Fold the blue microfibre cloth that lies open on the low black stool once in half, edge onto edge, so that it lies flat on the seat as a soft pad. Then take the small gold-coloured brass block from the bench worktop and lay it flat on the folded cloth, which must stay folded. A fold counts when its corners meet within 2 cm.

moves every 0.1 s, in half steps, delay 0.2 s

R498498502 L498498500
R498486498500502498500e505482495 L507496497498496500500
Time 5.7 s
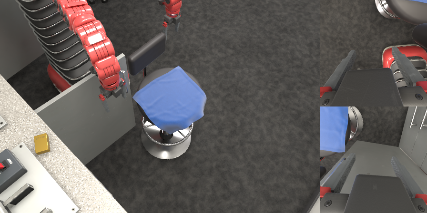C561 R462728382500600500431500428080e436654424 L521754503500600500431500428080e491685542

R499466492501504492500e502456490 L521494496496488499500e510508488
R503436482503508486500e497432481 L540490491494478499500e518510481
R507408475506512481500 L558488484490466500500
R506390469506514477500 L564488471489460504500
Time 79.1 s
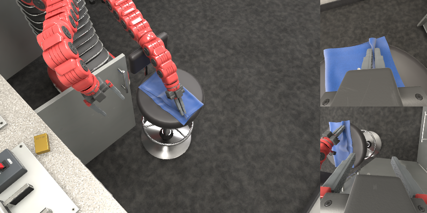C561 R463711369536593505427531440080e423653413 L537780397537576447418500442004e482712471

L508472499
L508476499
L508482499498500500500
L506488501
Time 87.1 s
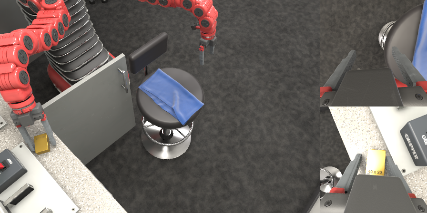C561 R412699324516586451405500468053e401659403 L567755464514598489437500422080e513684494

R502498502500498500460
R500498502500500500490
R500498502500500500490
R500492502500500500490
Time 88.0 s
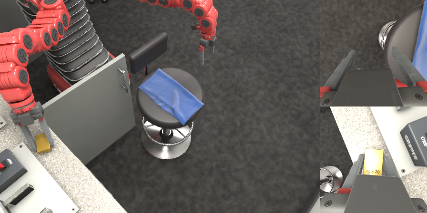C561 R412697324516586452405499468040e401657403 L567755464514598489437500422080e513684495

R499444504
R497468504
hold
hold
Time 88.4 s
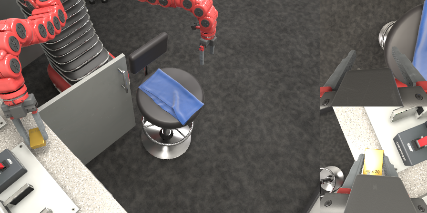C561 R412685324516586451405499468040e402649402 L567755464514598489437500422080e513684495

hold
hold
R522494510500496498500
R549492519502492500500
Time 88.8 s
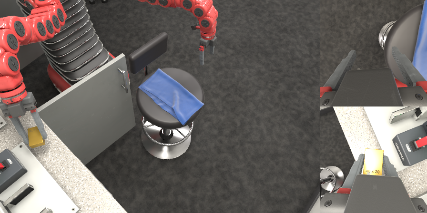C561 R412684324516586451405499468040e401648402 L567755464514598489437500422080e513684495

R588492531502486500500
R610490541504482503500
R627492548504478501500
R628496554504478501500
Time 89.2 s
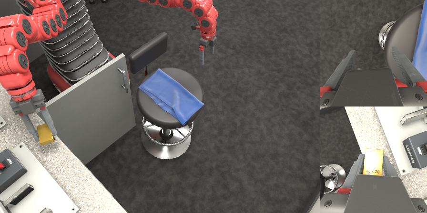C561 R422684327519586453407500463040e405647403 L567755464514598489437500422080e513684495

R627502558504478501500
R622508564504478501500
R622514567504478501500
R615522570504478501500
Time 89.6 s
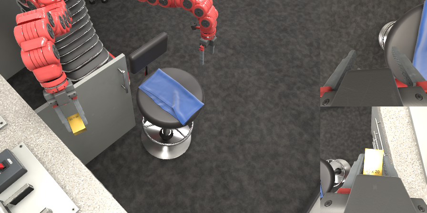C561 R445684336523588458413500451040e416647407 L567755464514598489437500422080e513684495

R612532574504478503500
R608540577504478503500e560532538
R601546578504478503500e561524552
R599550581504480501500e558528551 Le507492497
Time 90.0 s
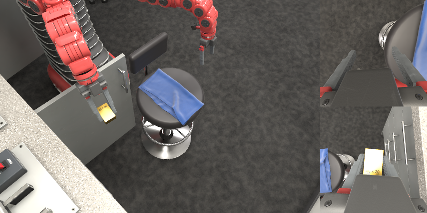C561 R466689349527589463420500439040e427650412 L567755464514598489437500422080e513684495

R591556582504480503500e555528555 Le506488499
R587562581502482502500e553536555 Le503484496
R581572580502482502500e549540556 Le503484494
R578574582502482502500e546536559
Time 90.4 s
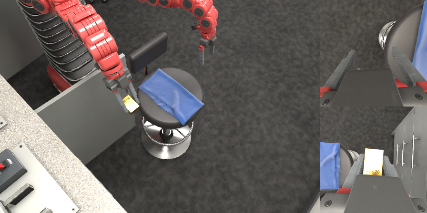C561 R483699362530590469429500430040e437656421 L567755464514598489437500422080e513684495

R572576583502482502500e541538554
R568580582502482502500e537544552 Le503484496
R564584583502484502500
R560590580502484502500
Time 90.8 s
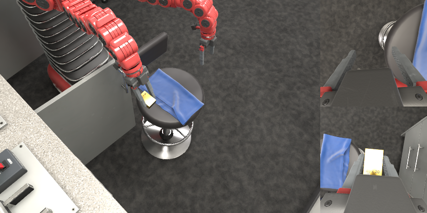C561 R497713377532591474437500422040e445663431 L567755464514598489437500422080e513684494

R556590582502484502500
R552590581502484502500
R550592581502486502500
R548592578502486500500
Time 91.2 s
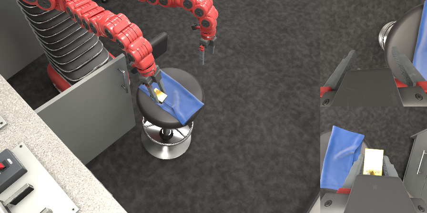C561 R509730391533592478445499416040e450674440 L567755464514598489437500422080e513683494

R543590577502486500500
R537586572502488500500
R531576565502488502500e521534530
R525570560502490502500e523526529
